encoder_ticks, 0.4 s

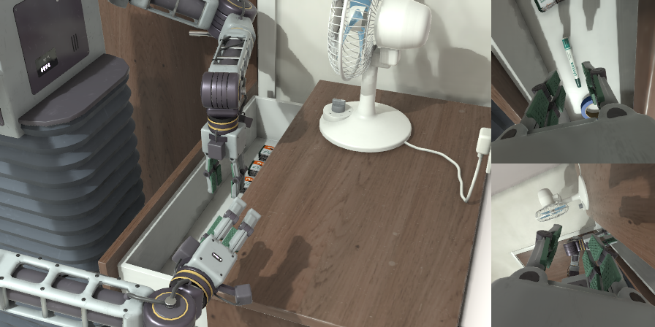R joints 52 56 -58 70 -18 81 -153, 623 -270 1067, 0 100 0, -58 0 -82, 50. L joints 63 30 -78 108 67 -94 164, 472 29 903, 0 0 -100, 100 0 0, 42. Torso joints 385. Camera 972 -1040 1770, -32 76 -57, 93 38 -2
2634,2683,1393,2841,1846,2966,308,50,2765,2393,1155,3272,2808,977,3916,42,385

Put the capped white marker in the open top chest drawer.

2635,2683,1393,2842,1844,2965,306,53,2802,2387,1204,3292,2862,912,3929,42,385
